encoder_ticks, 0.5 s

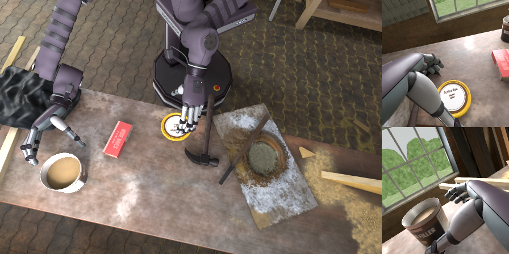R joints 86 40 19 69 118 29 -83, 452 -888 68, 90 -12 -41, -4 -98 21, 114, tips 15 -25 137, 21 109 140, 4 110 141, -13 110 136, -28 111 118. L joints -46 78 30 55 -75 40 79, 519 -506 87, -9 -32 -94, -91 41 -5, 114, tips 16 34 132, 21 -119 135, 4 -118 135, -12 -119 131, -29 -118 114. Torso joints 416. Camera 821 -729 757, -30 31 -90, 55 83 10
3030,2498,2268,2837,3387,2378,1109,114,15,-25,137,21,109,140,4,110,141,-13,110,136,-28,111,118,1525,2936,2385,2668,1194,2503,2950,114,16,34,132,21,-119,135,4,-118,135,-12,-119,131,-29,-118,114,416

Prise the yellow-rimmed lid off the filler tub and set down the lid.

3095,2377,2262,2917,3293,2410,1242,114,15,-25,137,21,109,140,4,110,141,-13,109,136,-28,111,118,1553,2803,2403,2815,1200,2528,2987,114,15,34,132,22,-119,135,4,-118,135,-13,-119,130,-29,-120,113,416
